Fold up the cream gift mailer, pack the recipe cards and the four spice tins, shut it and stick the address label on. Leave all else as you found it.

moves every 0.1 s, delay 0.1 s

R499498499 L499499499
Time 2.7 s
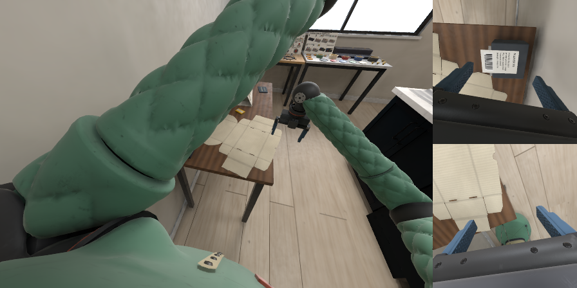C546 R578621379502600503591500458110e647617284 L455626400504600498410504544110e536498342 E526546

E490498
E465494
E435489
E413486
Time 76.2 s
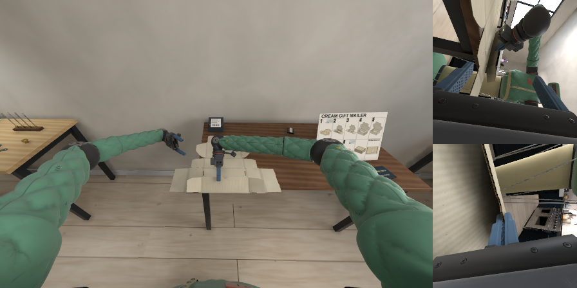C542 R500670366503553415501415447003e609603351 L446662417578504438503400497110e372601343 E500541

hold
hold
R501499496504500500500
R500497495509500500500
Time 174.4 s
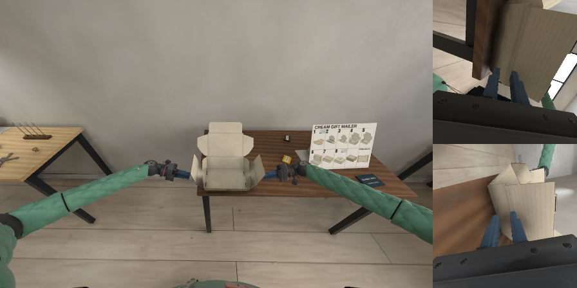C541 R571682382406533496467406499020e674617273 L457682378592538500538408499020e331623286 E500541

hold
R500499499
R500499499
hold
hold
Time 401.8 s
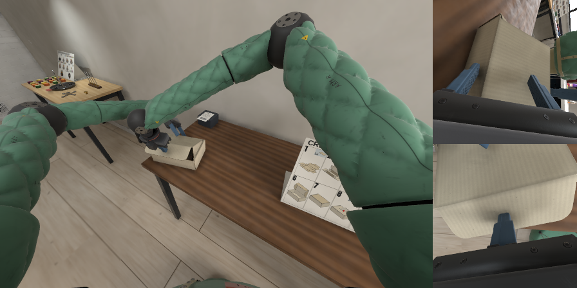C542 R434625376510594534597499475000e546515362 L447637418556555438483434427090e362563345 E500541

R501505503 L500499497503500499500
R503504504 L500499497
R503503505
R503501506 L500499498
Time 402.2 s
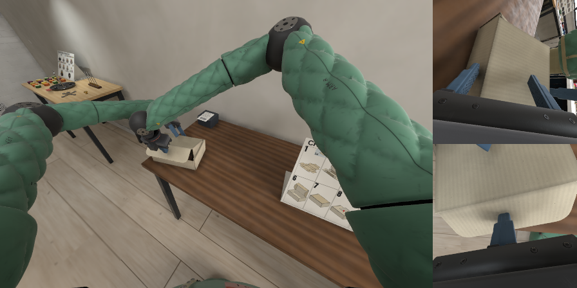C542 R435627378509594533597499475000e546517362 L447637418557556440482437424090e361563344 E500541

R503499507
R503497507
R504496507
R503497505e498504502
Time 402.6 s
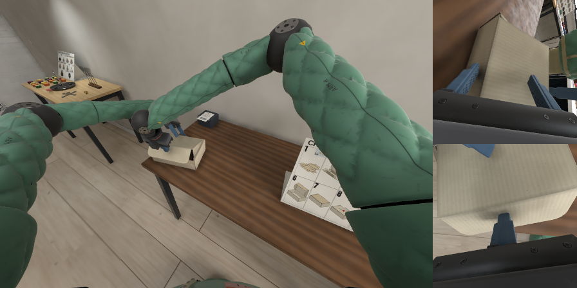C542 R435627380509594533597499475000e547517363 L447637418557556440482438424090e361563344 E500541

Re496504502
hold
hold
R501495498
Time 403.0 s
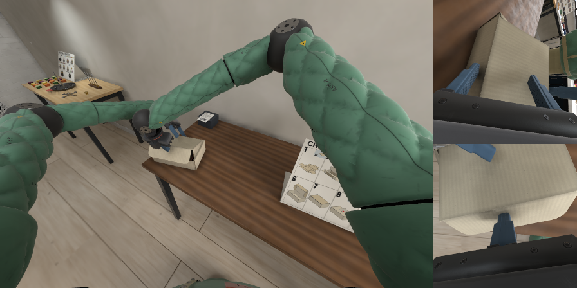C542 R435628381509594533597499475000e547517363 L447638418557557440482438424091e361563344 E500541

R500490494
R499486489
R498484484
R496486480
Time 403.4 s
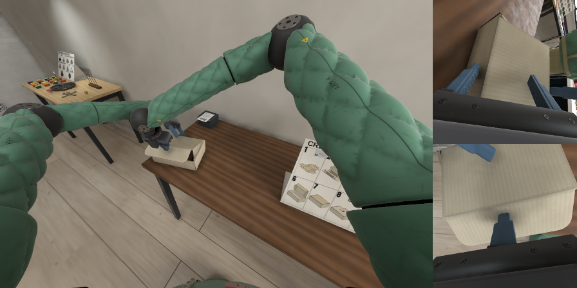C542 R435624378509594534597499475000e547514361 L447638418557556440482437424090e361563344 E500541

R496492480
R497498484
R499502491
hold
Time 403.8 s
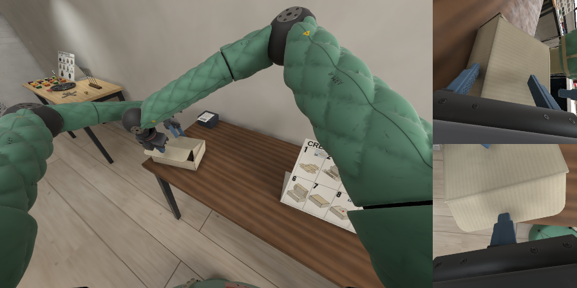C542 R433622371510594534597499475000e545513361 L447638418557556440482437424090e361563345 E500541

hold
hold
hold
R498502489 L501497500498500501500
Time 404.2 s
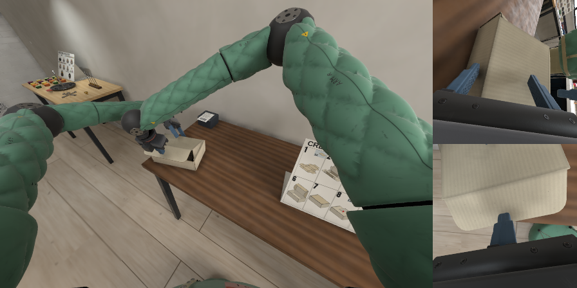C542 R433622371510594534597499475000e545513361 L447638418556556439482437425090e361563344 E500541

R496506480500499500500 L501497501495500502500
R497513479 L501497501494499502500
R499518486e489514502 L501497500494499501500
R501519495 L501497500
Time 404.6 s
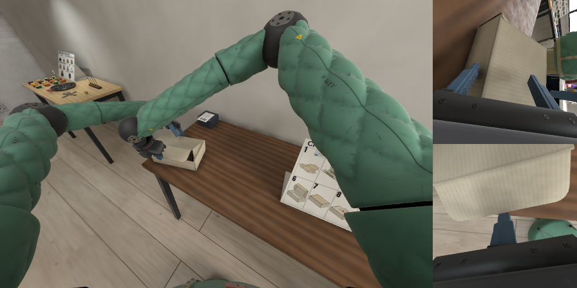C542 R432627364509594534597499476000e541514361 L447637418556552436484431430090e364564346 E500541

R502514502
R503504506
R503494508
R503484508
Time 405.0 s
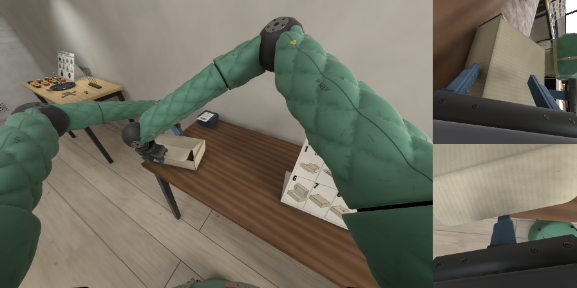C542 R432630366509594534597499476000e541516361 L447637418556552435484430430090e364564346 E500541

R503478507
R503476507
R503476506
R503480505
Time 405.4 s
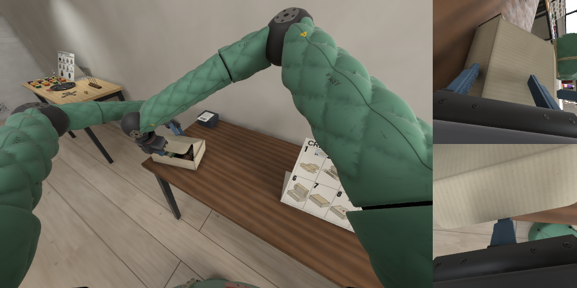C542 R433621370509594534597499476000e545512360 L447637418556552435484430430090e364564346 E500541

R503484504
R501486499
R500485495
R500483495e499495499
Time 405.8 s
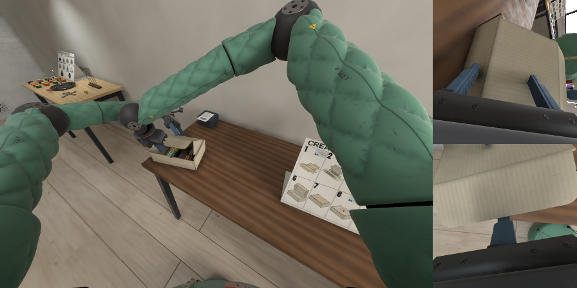C542 R433615370509594534597499476000e547508359 L447637418556552435484430430090e364564346 E500541

R502483499
R502487505
R503495508
R502498506
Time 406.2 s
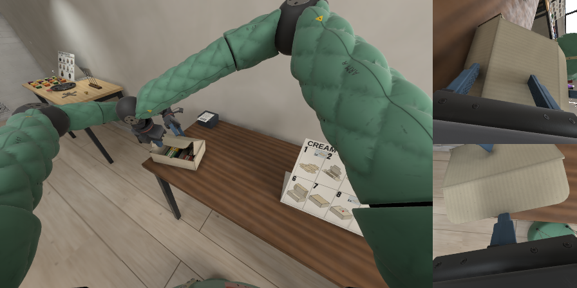C542 R434611372509594534597499476000e548506359 L447637419556552435484430430090e364564347 E500541

L501499499
hold
hold
R501502499
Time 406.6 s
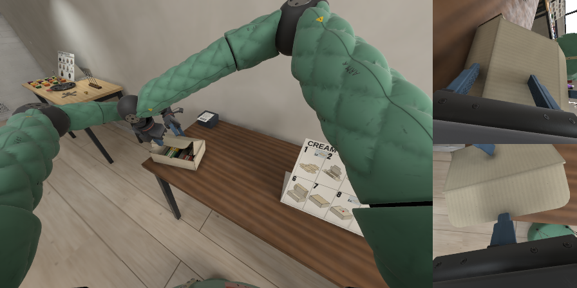C542 R434611372509594534597499476000e548506359 L447637418556552435484430431090e364564346 E500541

R501507498
R501512498500501500500
R501514498
R501515499
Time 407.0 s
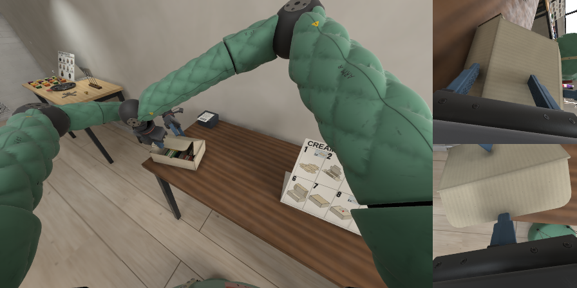C542 R434616372510594533597499475000e547509360 L447637419556552435484430431090e364564347 E500541

R501515500
R502513501
R502511503
R502506502
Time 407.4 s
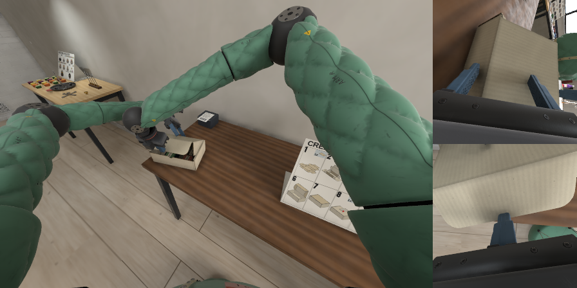C542 R434622373510594533597499476000e546513361 L447637418556552435484430430090e364564347 E500541

hold
R502499499
hold
hold
R502502502 L502498498
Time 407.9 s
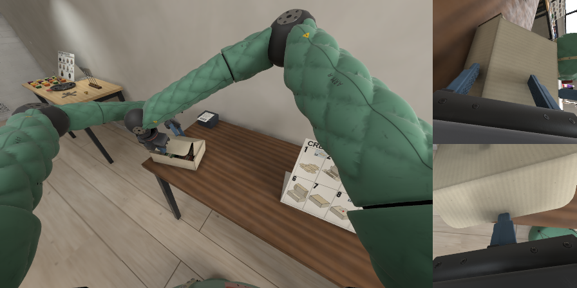C542 R434623373510594533597499475000e546513361 L447637418556552435484430430090e364564347 E500541

R503505505
R503507508 L501499498501501500500
R503508509 L501500497502501500500
R503507510 L501499497503500500500
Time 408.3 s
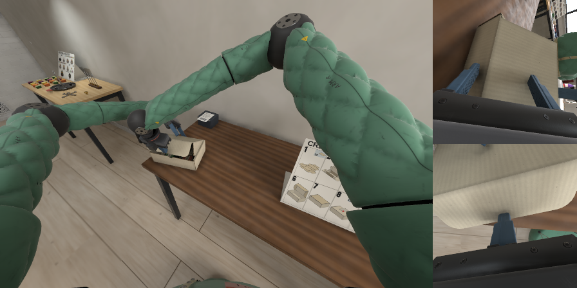C542 R435626376510594533597499475000e546516362 L447637418555553436483431429090e364564346 E500541

R503506511 L501499497
R504504511e499509502 L501499497502500499500
R505503510 L501500497502500499500
R504501510 L500501497502500500500
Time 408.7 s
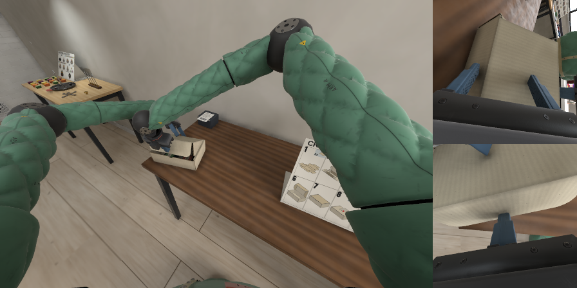C542 R436628381510594533597499475000e547517362 L447637418556554438483434427090e362563345 E500541

R504500509 L500501497502500500500
R503500508 L500501497502500500500
R502499506
hold
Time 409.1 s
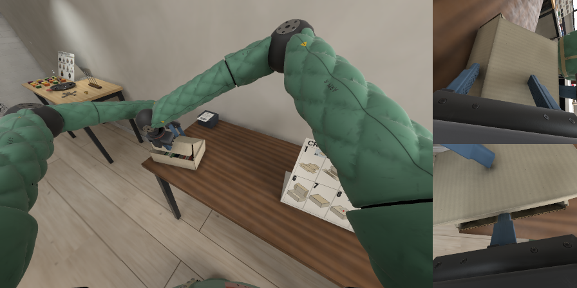C542 R437629384510594533597499475000e548518363 L447637418557556439483436425090e361563345 E500541

hold
hold
R501502499 L500501496503500499500
R501505497 L500501496506500499500
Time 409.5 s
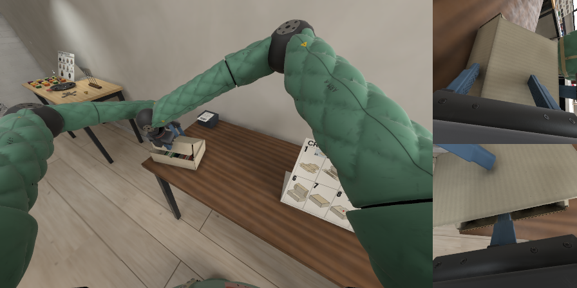C542 R437629384510594533597499475000e548518363 L447637418557556440482437424090e360563344 E500541

R500508496 L500501495507501499500
R500508496 L500501495507501499500
R499509496 L500502496507500498500e499502499
R499509496 L500502496507500498500
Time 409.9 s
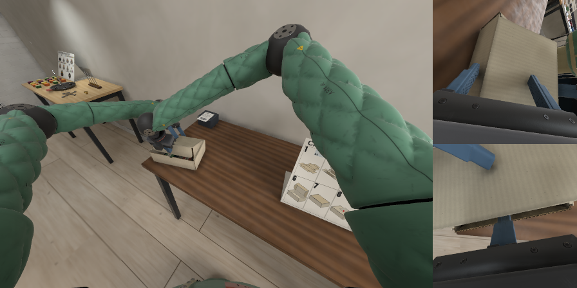C542 R437634383510594533597499475000e547521364 L447638417559560446480446418090e357562341 E500541

R500507497 L500502496507500499500
R501505496 L501502496506500499500
R500500493 L501501497504500499500
R499496490 L501501498503500499500
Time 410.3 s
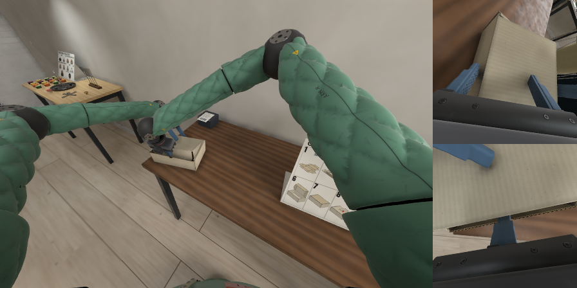C542 R436637381510594533597499475000e546522364 L447639417560563451479453414090e354562339 E500541

R499491490 L500501497505500499500
R499487491 L500502497508500499500
R501484494 L500503497510500498500
R503484498 L501503497509500498500
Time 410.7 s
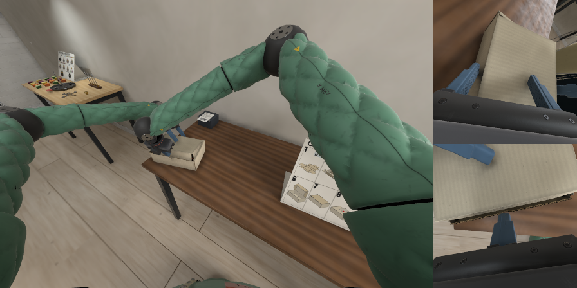C542 R436632378510594534597499475000e546519363 L447640416562566458478463410090e351563336 E500541

R504488506 L501502498508500498500
R505494513 L501502499507500498500
R506503518 L500502500505500499500
R506508517 L500501500503500500500
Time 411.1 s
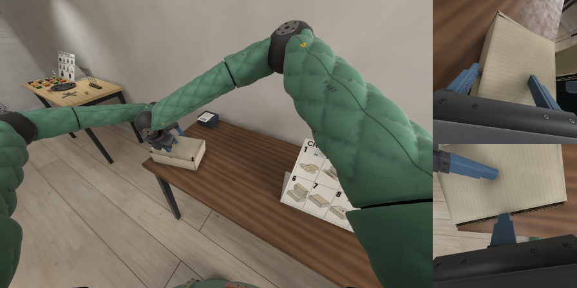C542 R438630383510594533597499475000e549519364 L446641417563568464477472407090e348563334 E500541

R504505510 L501500499
L501500498501500500500
hold
hold
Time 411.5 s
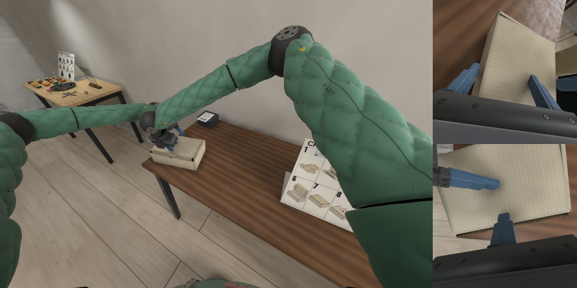C542 R438632386510594533597499475000e549520364 L446641416563569464477473407090e347563333 E500541

R501504499
R501510500
R501512500
R501510500
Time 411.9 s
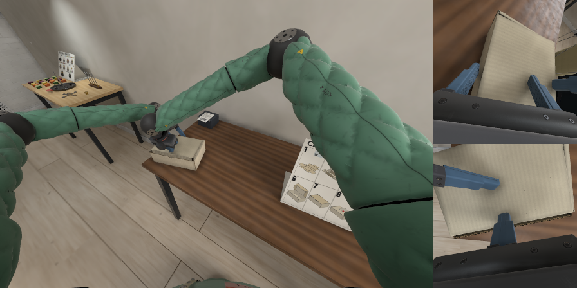C542 R438635386510594533597499475000e548523364 L446641416563569464477473407090e348563334 E500541

hold
R501501499
hold
hold
R501502499
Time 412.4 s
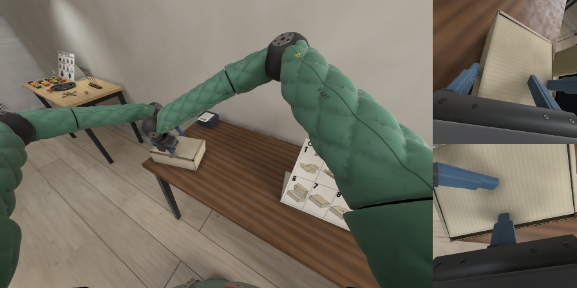C542 R438637386510594533597499475000e548524365 L446641416563569465477473406090e347563333 E500541

R501504499e495508501
R501505499
R501503499
hold
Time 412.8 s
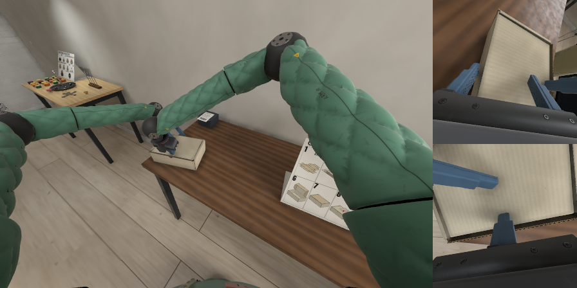C542 R438639386510594534597499475000e547524365 L446641416563569465477473406090e347563333 E500541

hold
hold
R501495496
R499490492
R497489484
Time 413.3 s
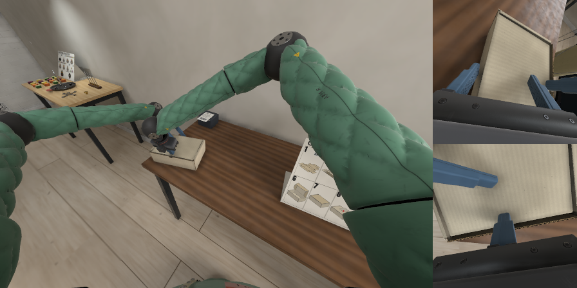C542 R438637385510594534597499475000e547523364 L446641416563569465477473406090e347563333 E500541

R495493476
R495503476
R496513481
R499520490
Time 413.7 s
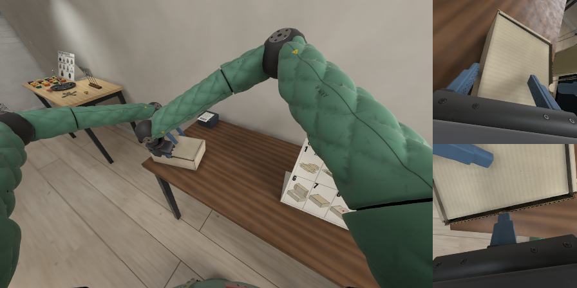C542 R436638376510594534597499475000e544523364 L446641416563569465477473406090e347563334 E500541

R501520498
R503512504
R504504507
R504499508
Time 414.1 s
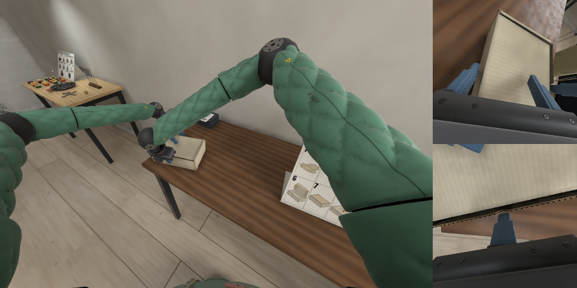C542 R436645377510594533597499475000e544527365 L447641416563569465477473406090e348563333 E500541

R503498507
R502497506
R503498505
Re498504501
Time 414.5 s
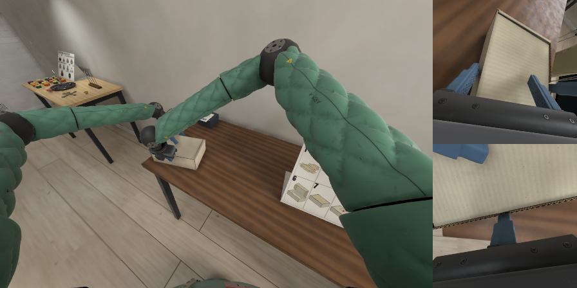C542 R437644380509594533597499476000e545527365 L447641417563569465477473406091e347563333 E500541

hold
hold
hold
R503498500501501500500 L504498495499501500500
R506498498501502500500 L508498492499503500500
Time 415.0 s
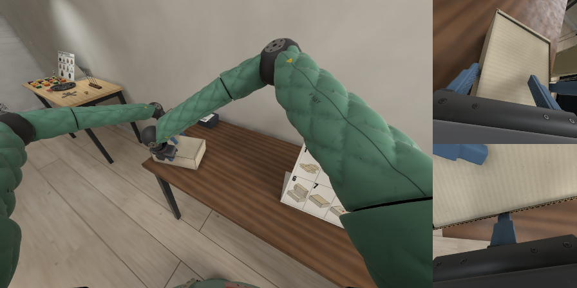C542 R437645380509594533597499475000e545527365 L447641417564569465478474406091e348563333 E500541

R510499495501504500500 L514499488500504500500
R513499492501505500500 L518500485499505500500e512503511
R515498490501506500500 L519499482499506501500
R514498491501506500500 L518497482499506501500
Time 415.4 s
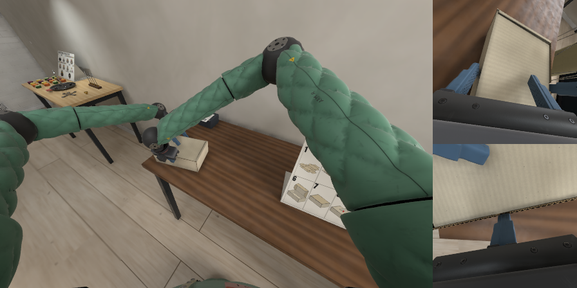C542 R441644376511594533595499470000e548525365 L453640413562569462472474408091e350561335 E500541

R511497493501505500500 L515497485499505500500
R508498496 L511499488499504500500
R505498499501502499500 L506500492
hold
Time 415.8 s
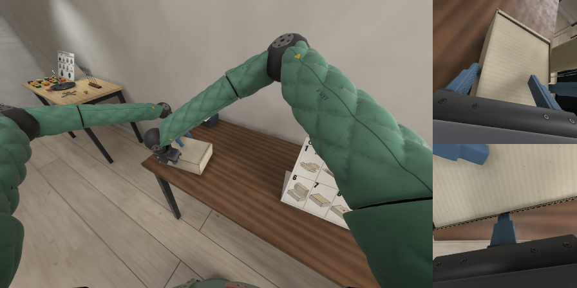C542 R444643373513594532594499465000e549524365 L458639409559569459467475409091e351561337 E500541

hold
R502498502501500500500
L500499497
R501498498501499500500 L501497500
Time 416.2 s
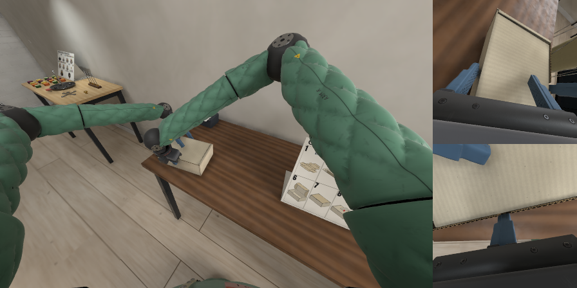C542 R444643373513594531593499464000e549524365 L458639408559569459467475409091e351561337 E500541

R500497493501498500500 L501494504
R500493491 L499489508
R500488492500500500500 L496483510499500500503
R503478494499500500500 L495478516496497499503
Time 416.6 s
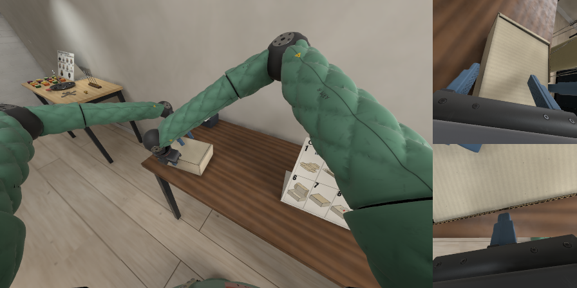C542 R444642371512594532594499466000e549522364 L458637411559569458467473410090e352560338 E500541

R508469495497500501514 L496476523493493497493
R515467501496500502509 L498481524490490496500
R522473507495500502519 L499489521488489496486e514511511
R525479512495500502500e533499500 L500494519488488495500e513513509
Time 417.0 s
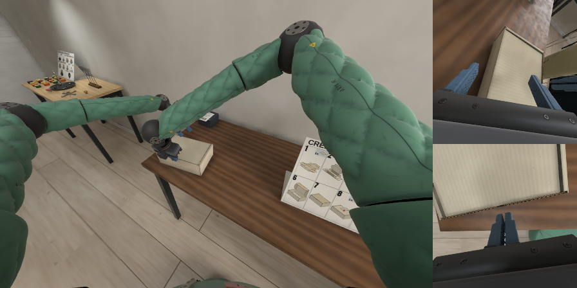C542 R448630371511595528594499466008e560517363 L456629420567561457475464410081e355561340 E500541

R526483515495500502520e532500500 L500496518488488495496
R526483517495500502500 L499497516488487495500
R527486517495500502506 L499499516488487495496
R526488521495500501500 L499497517488488495500
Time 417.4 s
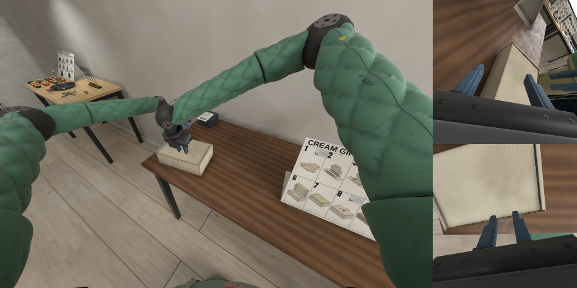C542 R459623378508598521594500466034e575515362 L455629427578548460488449415071e356566341 E500541

R525492525495500501504 L500497517488488495496
R522496527496500502500 L499498518489488495500
R521497529497500502500 L498499518488487495496
R515498521498500501500 L499497517488487496500
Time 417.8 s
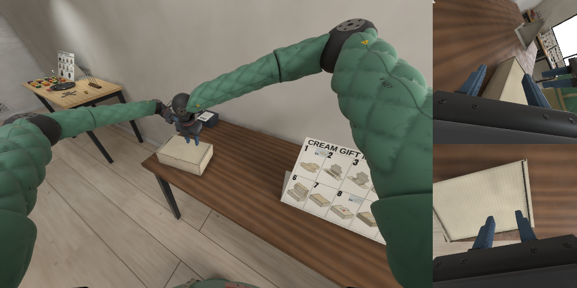C542 R469620389505599514594500466038e587519361 L454629435588535468499435424063e357572341 E500541

R510498513499500500500 L499497517489488496496e511513506
L499497518489488495500e512513507
R502498500500500500505e496505502 L500499517488487495496e512516506
Re495504503 L499501518488487495500e512518505
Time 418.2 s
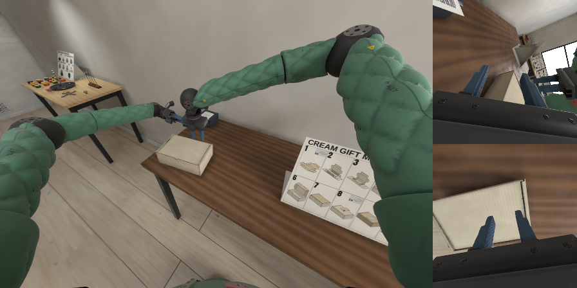C542 R472619394505599512594499466038e589519361 L453628442595525479507422438055e358575341 E500541

R501498499500500500497 L499502518489488495496e513517506
L499504518488488495500
L500504518488487495495
L499505518488487496500
